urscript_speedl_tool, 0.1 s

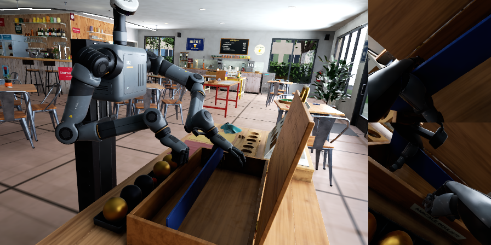R 3 409 849, 5 100 0, 92 -5 -40, 0, tips 37 68 98, 25 45 66, 6 40 65, -13 37 60. L 193 431 928, 5 100 -4, -91 7 41, 96, tips 17 37 106, 32 -130 106, 6 -131 107, -20 -130 104. Base. Camera 495, 1 26 97, 100 -6 0

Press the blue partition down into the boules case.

speedl(in_tool([0.002, -0.011, -0.001, 0.00, 0.00, 0.00]), a=5) # right
rq_move(255) # right
set_thumb([-0.001, -0.010, 0.000]) # right
set_index([0.000, 0.000, 0.000]) # right
set_middle([0.000, 0.000, 0.000]) # right
set_ring([0.000, 0.000, 0.000]) # right
speedl(in_tool([0.002, -0.012, -0.001, 0.00, 0.00, 0.00]), a=5) # left
rq_move(0) # left
set_thumb([0.000, 0.000, 0.000]) # left
set_index([0.000, 0.000, 0.000]) # left
set_middle([0.000, 0.000, 0.000]) # left
set_ring([0.000, 0.000, 0.000]) # left
set_base([0.000, 0.000, 0.00])
